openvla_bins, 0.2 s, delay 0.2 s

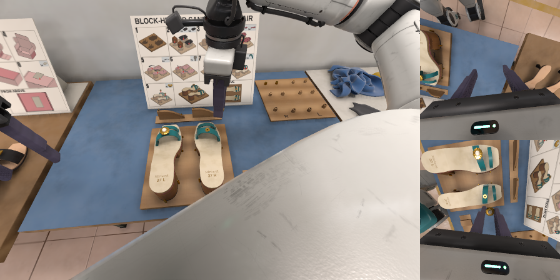R 25 -84 431, 1 57 82, 19 -81 56, 25. L -374 50 336, 0 58 82, -89 38 -27, 76. Head -31 55. Camera 461, 0 -58 -82

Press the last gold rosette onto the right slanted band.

126 140 142 129 127 127 0 128 128 128 128 128 128 152 128 128
